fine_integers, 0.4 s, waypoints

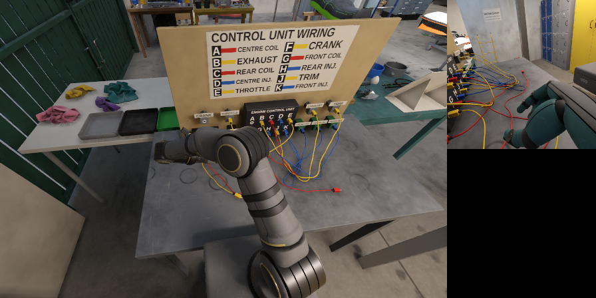R 472 102 152, 62 -49 -61, -62 -78 0, 18, tips 12 18 104, 13 61 105, 5 37 62. Base. Head -8 49. Camera 17 149 706, 65 -9 -75, -14 -99 0
47181,10242,15212,24475,-8509,11972,1844,1230,1776,10410,1291,6107,10521,480,3653,6231,0,0,0,-1413,8550

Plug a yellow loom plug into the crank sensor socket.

41247,10322,11649,20347,-13440,10153,1772,1203,1763,10403,1280,6091,10518,471,3659,6246,0,82,1,-1416,8550
